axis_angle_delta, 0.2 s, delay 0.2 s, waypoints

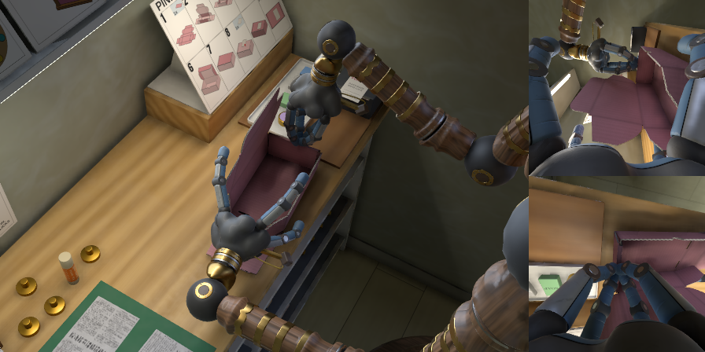R 616 -218 884, 11 17 -98, 56 80 20, 2, tips 0 -10 180, 8 0 178, 3 11 181, -6 1 182. L 592 -4 928, 17 -98 9, -69 -18 -71, 195, tips 0 126 166, 123 0 170, 0 -122 171, -128 0 168. Base. Camera 171 737 1983, 32 -56 -77, -85 -53 4

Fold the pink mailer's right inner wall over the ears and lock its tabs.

right position: -0.4 0.3 -3.0; rotation: -0.43 0.90 -0.08 2.1; gripper: 0.0; thumb: 0.0 2.6 -1.7; index: -3.2 0.0 -2.3; middle: -0.3 -3.8 -2.8; ring: 4.0 -0.2 -2.9
left position: 0.0 0.1 -0.2; rotation: 0.98 0.15 -0.17 0.8; thumb: 0.0 -0.5 0.3; index: -1.4 0.0 0.6; middle: 0.0 1.4 0.6; ring: 1.6 0.0 0.6
base: 0.0 0.0 0.0
